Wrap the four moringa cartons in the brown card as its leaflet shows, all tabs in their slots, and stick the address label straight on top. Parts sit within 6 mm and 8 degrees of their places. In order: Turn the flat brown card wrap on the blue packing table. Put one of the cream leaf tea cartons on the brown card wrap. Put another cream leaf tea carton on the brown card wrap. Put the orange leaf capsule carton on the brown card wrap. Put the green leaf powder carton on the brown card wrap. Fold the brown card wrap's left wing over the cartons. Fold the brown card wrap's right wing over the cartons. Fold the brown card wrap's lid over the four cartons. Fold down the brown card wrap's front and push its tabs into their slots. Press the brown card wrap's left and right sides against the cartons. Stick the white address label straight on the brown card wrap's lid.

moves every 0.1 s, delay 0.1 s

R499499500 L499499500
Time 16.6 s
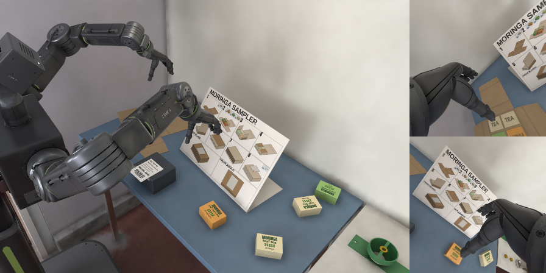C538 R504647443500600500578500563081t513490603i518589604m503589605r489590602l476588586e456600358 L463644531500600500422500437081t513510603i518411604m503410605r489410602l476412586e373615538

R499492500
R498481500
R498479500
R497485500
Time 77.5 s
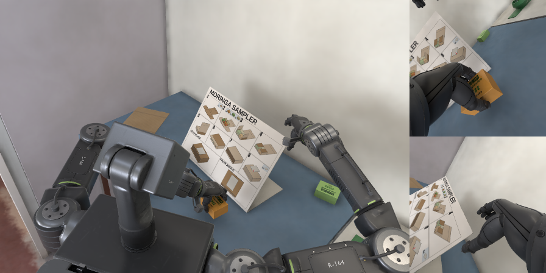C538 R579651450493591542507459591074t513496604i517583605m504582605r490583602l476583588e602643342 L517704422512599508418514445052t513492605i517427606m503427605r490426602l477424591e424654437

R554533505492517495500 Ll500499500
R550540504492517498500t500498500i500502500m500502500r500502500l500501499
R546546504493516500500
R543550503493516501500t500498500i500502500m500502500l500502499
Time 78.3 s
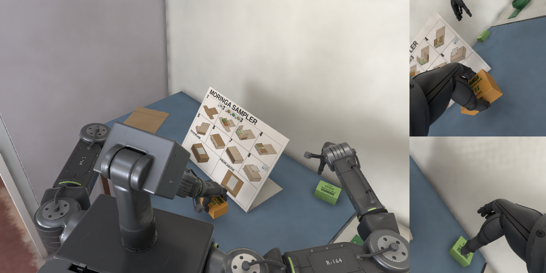C538 R611682451505597525540475588081t513492604i517586605m503586605r490587603l477585587e602649343 L518704422512599508418514445052t512492605i517427606m503427605r490426602l477423591e424654437

R533558501494514501500t500499500i500501500
R530556501495513501500
R520540500 Lt501471494l499499500
R510521500
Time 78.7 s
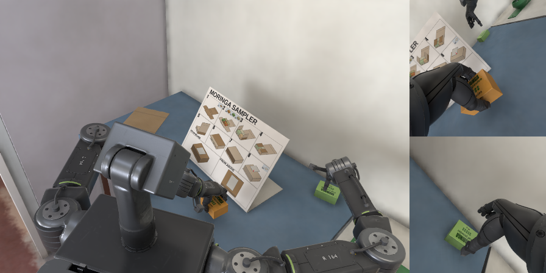C538 R622700451506598518553481583081t513491604i517587605m503587605r490588603l477584588e601654348 L518704422512599508418514445052t512492605i517427606m503427605r490426602l477423591e424654437

R502506499500502500500
R499501499 Ll500502501
hold
hold
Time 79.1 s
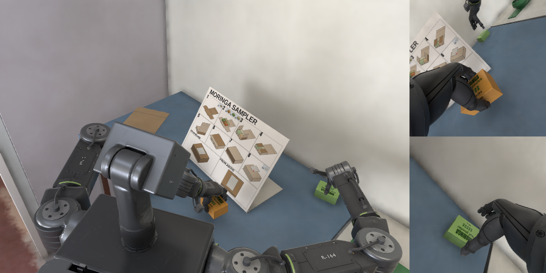C538 R623702451506598518554482582081t513491604i517587605m503587605r490588603l477584588e601655348 L517704422512599508418514445052t513492605i517427606m503427605r490426602l476424591e424654437

hold
hold
R498498500 L498499499
hold
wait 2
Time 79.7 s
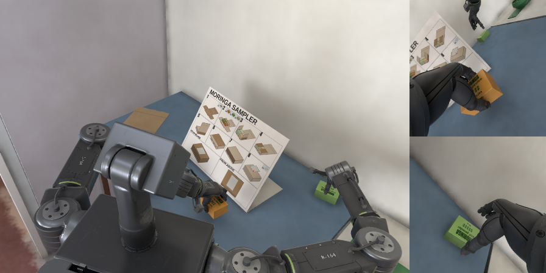C538 R622702451506598518554482582081t513491604i517587605m503587605r490588603l477584588e601655348 L517704422512599508418514445052t513492605i517427606m503427605r490426602l477424591e424654437

hold
R501517505m500499500r500499500l500502499
R503534510500499499500t500503500i500497500m500497500r500498500l499500500
R503542511t500506501i500498500m500499500r500496500
R502538507t500512502i500495501m500497500l500499500e493512515
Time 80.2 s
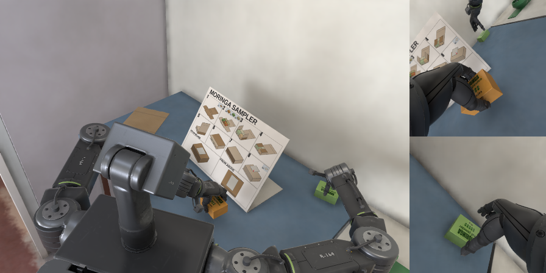C538 R623709453506598518554482582080t513493604i517585605m503586605r490587603l476584588e600658352 L517704422512599508418514445052t513492605i517427606m503427605r490426602l477424591e424653437

R500524502500500500500t500501500i500499500m500498500
Rl501499501
Rt500495499
Rt500501500i500498500m500497500r500498500l500489504
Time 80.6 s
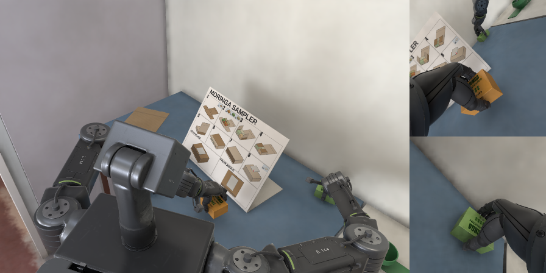C538 R624717454506598518553482583074t513497605i517583605m503584605r490584602l477584588e599660354 L517704422512599508418514445052t513492605i517427606m503427605r490426602l477424591e424653437

R499499500t500508500i500492500m500491500r500493500l500493503
Rt500512500i500488500m500488500r500489500l500492502
Rt500504500i500498500m500499500r500494500l500501500
Rt500510500i500495500m500498500r500494500l500498500
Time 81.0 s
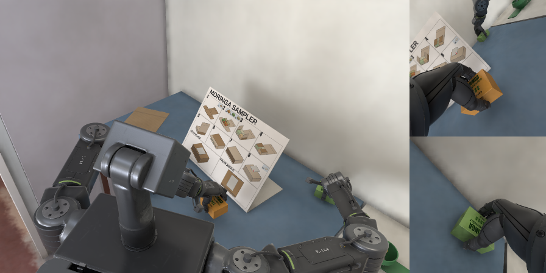C538 R624717454506598518554482583058t513504605i517574605m504574605r490576602l477575591e599660354 L517704422512599508418514445052t513492605i517427606m503427605r490426602l477424591e424653437

Rt500516499i500493500m500498500l500498501
Rt500517499i500491500m500494500r500495500
Rt500517499i500491500m500495500r500498500
Ri500490500m500495500l500499500 Lt502471494i500515499m501509499r501504499l499500500
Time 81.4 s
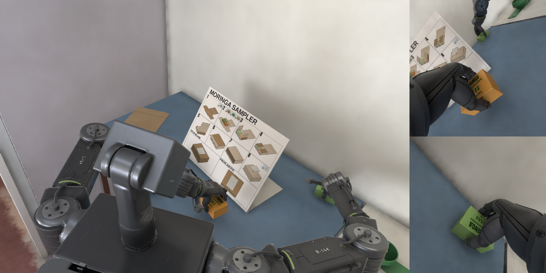C538 R624717454506598518553482583055t513507605i517574605m504574605r490573603l477575592e599660354 L517704422512599508418514445052t513492605i517427606m503427605r490426602l477424591e424653437

Rt500517498
hold
Rl501499500
hold
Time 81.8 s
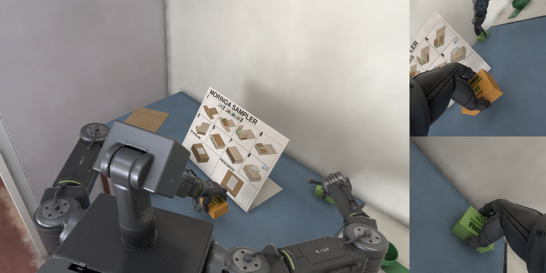C538 R624717454506598518553482583054t514507605i517573605m503573605r490573603l477575592e599660354 L517704422512599508418514445052t514492605i517427606m504427605r490426602l476424591e424653437

R498486499 L499488499
R497464500 L499467499
R493443501502499499500 L498448499
R485434503504496499500 L498438499t499471494r500505500l501499500
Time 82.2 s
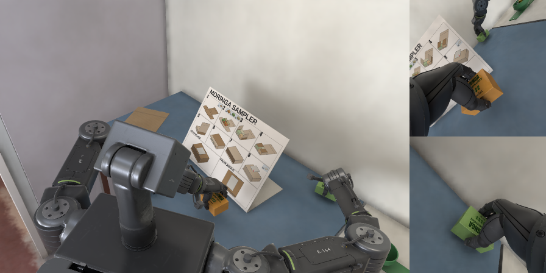C538 R623708455506598518553481582054t514507605i517573605m503573605r490573603l477574591e600657353 L517696423512599508418514445052t514492605i517427606m504427605r490426602l476424591e423648437

R478432506506493498500 L498447498e499465496
R474433508507492498500e502481497 L499467498e500477497
R472434509507491498500 L499485499m500508498l500503501e501489498
R471434509508491498500 Le501497499
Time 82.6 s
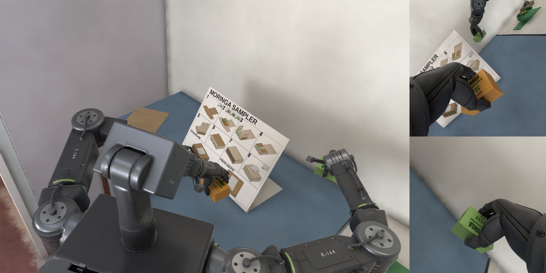C538 R616685458507596526546474585054t514507605i517573605m503573605r490573603l477574591e601650351 L517682422512599508418514445052t513492605i517427606m504427605r490426602l477424591e422639436

R470434509508491498500
R470434509508491497500t498517498r500498500l499498501 Ll500501500
R470435509508491498500
R470435510508490498500e494480512
